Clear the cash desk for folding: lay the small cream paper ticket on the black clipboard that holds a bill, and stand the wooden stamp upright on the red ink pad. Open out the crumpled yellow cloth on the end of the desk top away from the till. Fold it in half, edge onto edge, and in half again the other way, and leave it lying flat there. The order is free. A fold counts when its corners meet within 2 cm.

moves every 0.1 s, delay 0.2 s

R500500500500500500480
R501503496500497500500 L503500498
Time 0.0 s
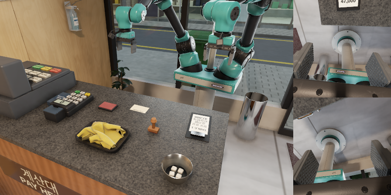C530 R470584532500600500417500556094 L576574454500600500417500556094

R502508489500491500500 L509500494
R504515478500483500500 L517500488
R506523467500474500500 L525500482
R507530460500468500500 L532500478
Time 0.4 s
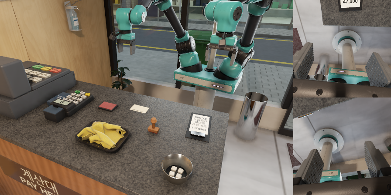C530 R470586528500600500412500548074 L579574452500600500417500556094

R507532456500465500500 L534500476
R508533454500464500500 L535500475
R508532455500464500500 L535500476
R507532455499464500500 L536500476
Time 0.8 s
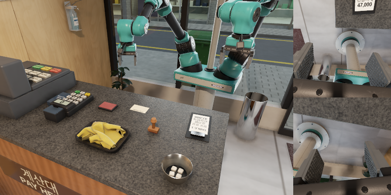C530 R473599510500600500400500501074 L593574442500600500417500556094

R507533455499464500500 L535500476
R508533455500464500500 L535500475
R508532455500464501500 L535500476
R508532457499466501500 L534500476
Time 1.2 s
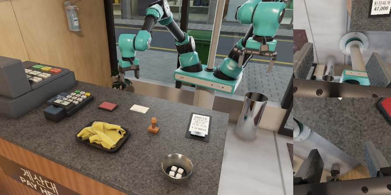C530 R476613490501600500414501448074 L608574431500600500417500556094

R509532460499469500500 L533500477
R511530469500477500500 L527501481
R512527479500486500500 L519500487
R510521488499494500500 L510500493
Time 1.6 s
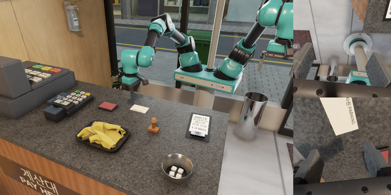C530 R479625474500600500445500417074 L621574422500600500417500556094

R507515494499498500500
R504507498
hold
hold
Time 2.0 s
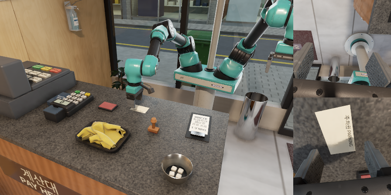C530 R484635468500600500457500410074 L626574418500600500417500556094

R500500500
R500500500500500500496
R502502500
R505505500
R507508500
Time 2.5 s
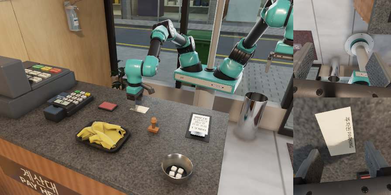C530 R484636467500600500457500410070 L626574418500600500417500556094

R506510499
R504510499
R502508500
R500504500
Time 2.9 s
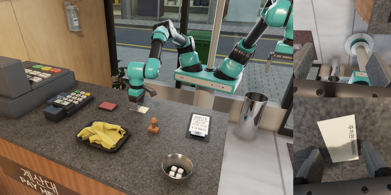C530 R486639467500600500457500410070 L626574418500600500417500556094

R500502500
hold
hold
hold
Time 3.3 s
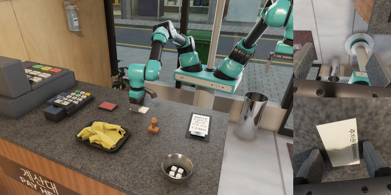C530 R487641467500600500457500410070 L626574418500600500417500556094

R500500500
R500502500
R500504500
R500505500
R500505500
R500505500
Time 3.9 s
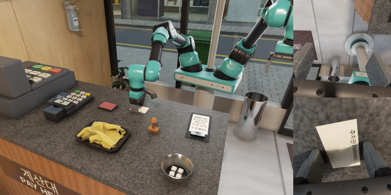C530 R487642467500600500457500410070 L626574418500600500417500556094

R500506500
hold
R500505500
hold
hold
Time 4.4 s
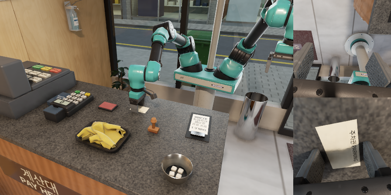C530 R487642467500600500457500410070 L626574418500600500417500556094

R500504500501500500497
hold
R500505501500500500497
R500505501500500500497
R500505501500500500497
hold
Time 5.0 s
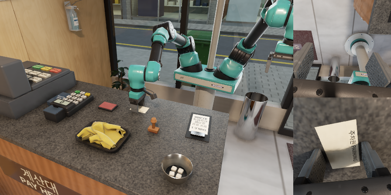C530 R487642467500600500457500410064 L626574418500600500417500556094

R500504500501500500497
hold
R500504500500500500497
hold
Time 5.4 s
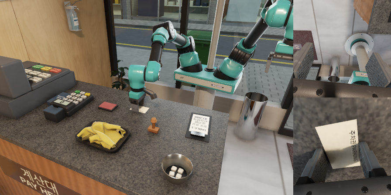C530 R487642467500600500457500410058 L626574418500600500417500556094

R500504501500500500497
hold
R500504501501500500497
R500505500500500500497
R500505500500500500497
R500505501501500500497
R500505501500500500497
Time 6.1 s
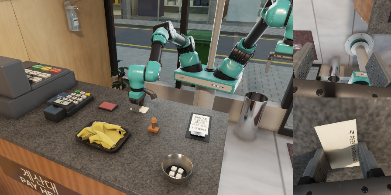C530 R487642467500600500457500410054 L626574418500600500417500556094

hold
R500505501501500500497
R500504500500500500497
hold
hold
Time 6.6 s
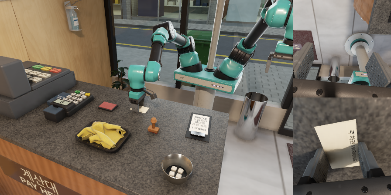C530 R487642467500600500457500410054 L626574418500600500417500556094

R500498500
R501495500
R505485499500503500500
R510475496500508500500
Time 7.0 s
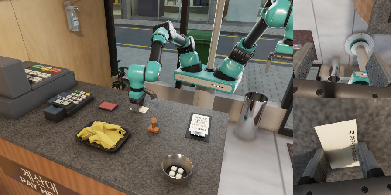C530 R487642467500600500457500410054 L626574418500600500417500556094

R519466491500514500500
R528466487501520500500
R538472483501526500500
R544482480500529500500
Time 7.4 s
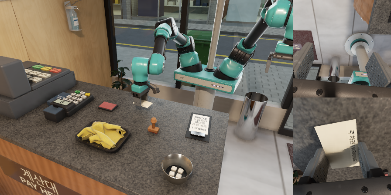C530 R493631465500600500443500418054 L626574418500600500417500556094

R550492478500531500500
R553498477500532500500
R555502476500533500500
R556502476500533500500
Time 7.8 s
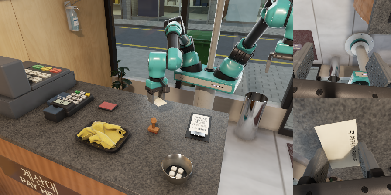C530 R513624455500600500413500451054 L626574418500600500417500556094

R555502476500533500500
R555502475500533500500
R552505477499531500500
R548509480499526500500
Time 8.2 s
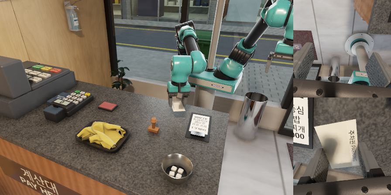C530 R534624446500600501400500493054 L626574418500600500417500556094

R538517484500518500500
R528526487500510500500
R520529491
R513526494
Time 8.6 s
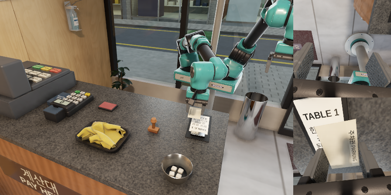C530 R556630436500600501406500533054 L626574418500600500417500556094

R508521496
R504516498
R501509499
R500506500
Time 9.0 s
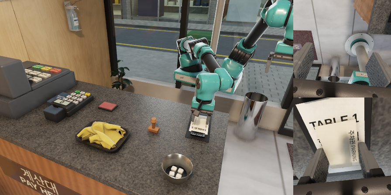C530 R561640434500600500406500534054 L626574418500600500417500556094

hold
hold
R500500500500500500500
hold
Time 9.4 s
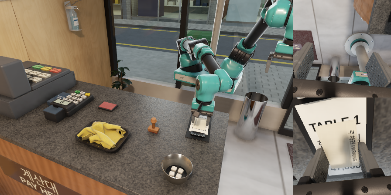C530 R562641434500600500406500534054 L626574418500600500417500556094

hold
hold
hold
R500500500500500500512
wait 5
R500501500
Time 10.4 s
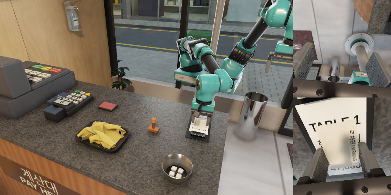C530 R562641434500600500406500534060 L626574418500600500417500556094

R500503500
hold
R500497501499500501500
R498489500497500502500
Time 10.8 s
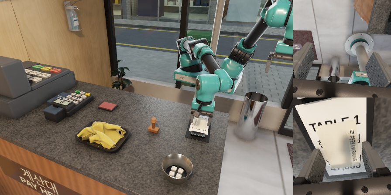C530 R562641433500600500406500534066 L626574418500600500417500556094

R494477498494500503500
R487471496491501503500
R473471493488501504500
R460475490486501506500
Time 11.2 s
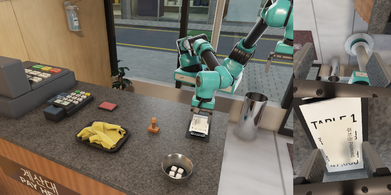C530 R561638433498600497406499534066 L626574418500600500417500556094

R454477489484502507500
R453479489483502506497
R452482489484501506500
R453488489485501506500
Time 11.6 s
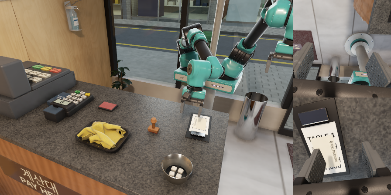C530 R548626430490597479407499536066 L626574418500600500417500556094

R457496490486501505500
R458502491487501505500
R461505492489501505500
R463505492490501504497
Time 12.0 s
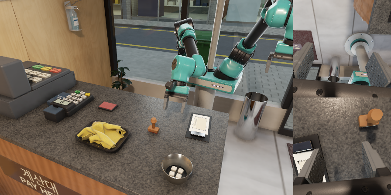C530 R527620426481588457408499538066 L626574418500600500417500556094

R472504494492501503500
R481503496494501502500
R492501498
hold
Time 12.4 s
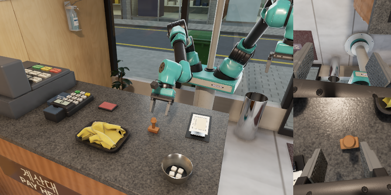C530 R510621422475579444408499540060 L626574418500600500417500556094

hold
hold
R498505498500500500494
R497511495
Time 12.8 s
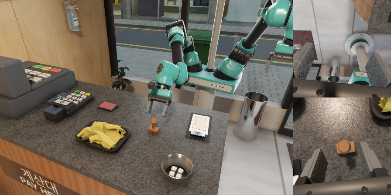C530 R508622422474577442409500541060 L626574418500600500417500556094

R495516492500500500494
R494517490500500500494
R495517490
R496513491500500500494
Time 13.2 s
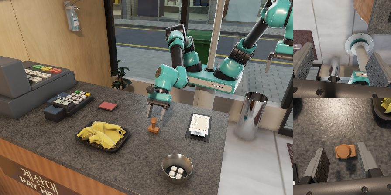C530 R506627419474577442409500541048 L626574418500600500417500556094

R497508494
R498503497500500500494
hold
R500500500500500500494
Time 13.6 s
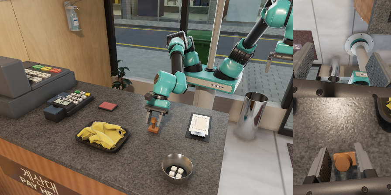C530 R505631416474577442409500540038 L626574418500600500417500556094

hold
R500500500499500501494
R500499500
R500496500500500500494
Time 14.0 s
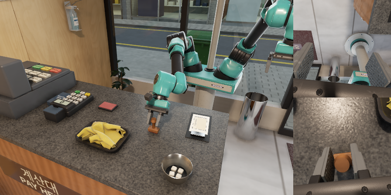C530 R504631416474577442408500540027 L626574418500600500417500556094

R500489500
R500482500500500500494
R500480500
R500484500
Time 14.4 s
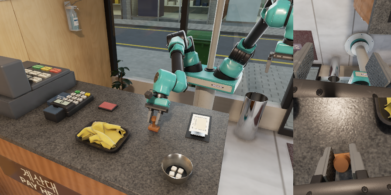C530 R504628416474577441408499540026 L626574418500600500417500556094

R500492500
hold
hold
R495497504
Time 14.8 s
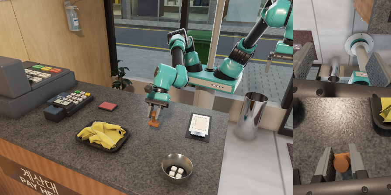C530 R504623416474577441409500540026 L626574418500600500417500556094

R488494510
R477491519
R469490526
R461491532
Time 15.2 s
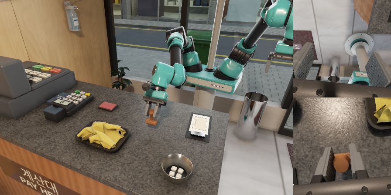C530 R502622418473576441409499540026 L626574418500600500417500556094

R459495534
R456498536
R456500536
R454501538
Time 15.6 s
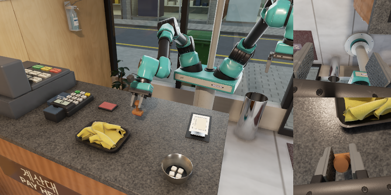C530 R484618433474576441409499540026 L626574418500600500417500556094

R455502537
R455502537
R457503535
R463505531
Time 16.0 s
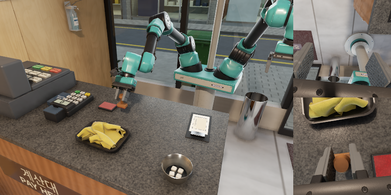C530 R465619450474576441408499540026 L626574418500600500417500556094

R468510526
R476513520
R483514514
R490512509
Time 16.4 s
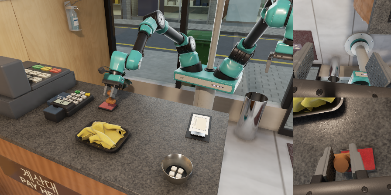C530 R449622462474576441409500540026 L626574418500600500417500556094

R495511505
R498507501
R499504500
R500501500
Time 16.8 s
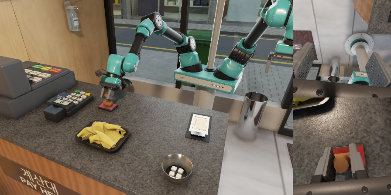C530 R445627466474577441409499540026 L626574418500600500417500556094

hold
hold
R500500500500500500526
hold
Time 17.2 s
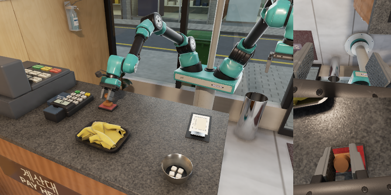C530 R445628466474577441409499540026 L626574418500600500417500556094

hold
hold
hold
hold
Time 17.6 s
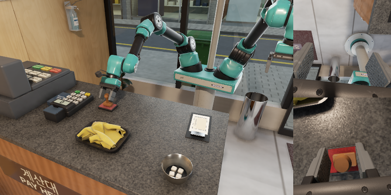C530 R445628466474577441409499540050 L626574418500600500417500556094

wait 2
R500499500
R500496501
R501491503
R502483505
R503475507500501499500
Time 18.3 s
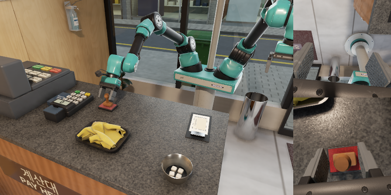C530 R445627466474577441409499540052 L626574418500600500417500556094

R506474504499503497500
R509480498497507495500
R512489487494514489500
R516497477491521483500
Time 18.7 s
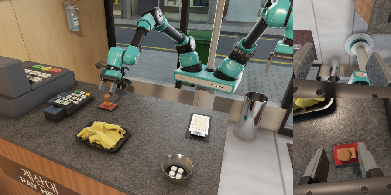C530 R447618468474577441409502542052 L626574418500600500417500556094

R519502471489525480500
R519503469489526480480
R519505468489525480500
R519505467488524481500
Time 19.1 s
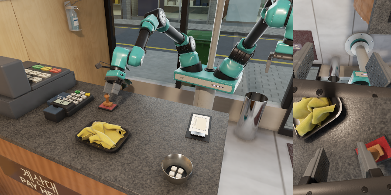C530 R454615458473575439433531567052 L626574418500600500417500556094

R518506465487522482500
R518508464487520483500
R517509463486520483500
R516508464486519483500
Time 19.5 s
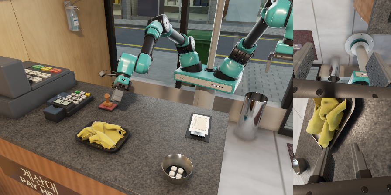C530 R462617445472572436466555576032 L626574418500600500417500556094

R516508464486519483500
R515508466488518484500
R512507472490514487500
R508504480493510492500
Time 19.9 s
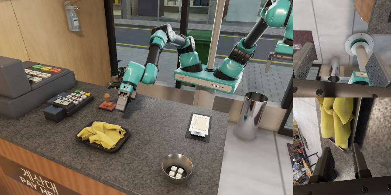C530 R469621429470565430505574567032 L626574418500600500417500556094

R503501490496505496500
hold
R499500500
hold
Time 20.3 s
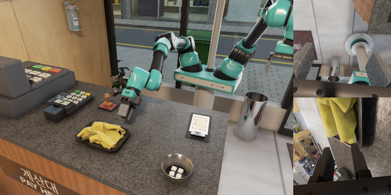C530 R473623420468562428526578556032 L626574418500600500417500556094

R500501500500500501497
R499504497499501501500
R499508494497501501500
R498512492496501502500
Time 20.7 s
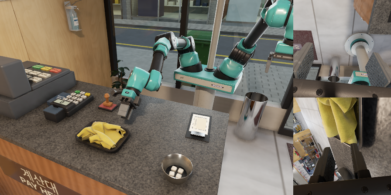C530 R473623420468562428525579556031 L626574418500600500417500556094

R497513490495501503500
R497513489495501503500
R497511489495501502500
R496508490494500502500
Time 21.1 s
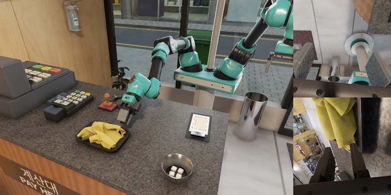C530 R472629416464556425524583551029 L626574418500600500417500556094

R495506491495500502500
R496505493496500502500
R499503494497499502500
R498502497498500501500
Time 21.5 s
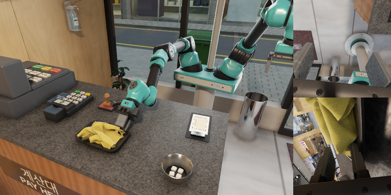C530 R470632412462550422521587545029 L626574418500600500417500556094

hold
hold
R499500500
hold
